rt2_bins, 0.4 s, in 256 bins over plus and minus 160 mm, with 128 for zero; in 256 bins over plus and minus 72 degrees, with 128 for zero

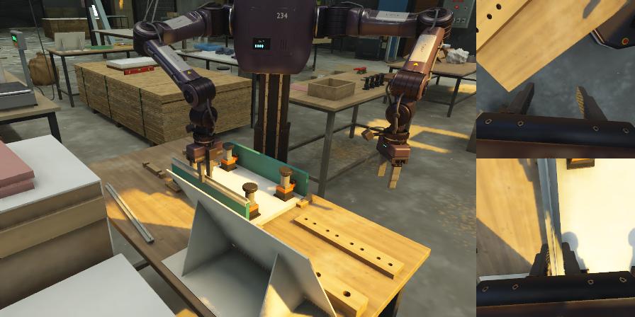R 461 -157 117, 0 0 -100, -81 59 0, 20. L 411 404 153, 0 0 -100, -98 -22 0, 68. Base. Camera 1382 137 625, -89 -18 -42, -20 98 1

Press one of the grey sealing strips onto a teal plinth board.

0 128 128 125 128 128 128 255 128 128 128 128 128 128 98 128 128 128
